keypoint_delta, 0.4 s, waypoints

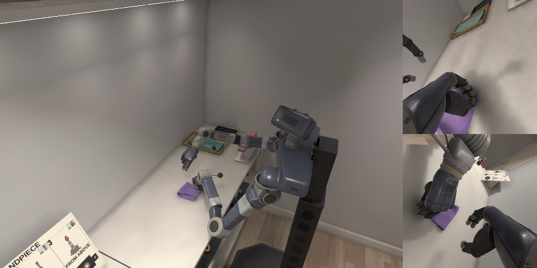R -63 1044 1365, -31 94 15, -43 0 -90, 40, tips 15 19 124, 24 74 125, 6 74 125, -10 40 66, -21 39 60. L 28 1166 1288, 0 100 0, 25 0 -97, 0, tips 16 -42 122, 23 -58 124, 6 -57 124, -9 -41 57, -21 -40 52. Base. Camera 1179, 1 51 86, 100 -2 0

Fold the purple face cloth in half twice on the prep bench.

R500500500t500500500i500501500m500499500r500500500l500500500 L500502500502500493499500503t500505502i501499501m500499501r500500503l500500503 B500500500
